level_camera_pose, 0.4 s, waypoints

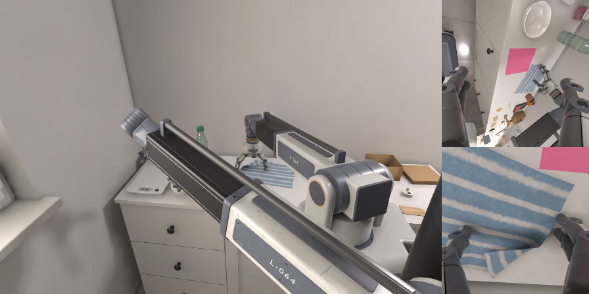R 112 660 1045, -4 100 1, -100 -4 -4, 119, tips 0 -72 145, 12 64 147, -12 65 147. L -154 439 728, 29 83 47, -8 -47 88, 126, tips 0 75 145, 12 -74 147, -12 -74 147. Camera 1478, -2 46 89, 100 5 0
R528665511496600501400496496119t500500500i500500500m500500500 L462610432529583547492453588126t500500500i500500500m500500500

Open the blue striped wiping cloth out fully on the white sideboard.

R527665511495600501400495496126t500499502i500507499m500506499
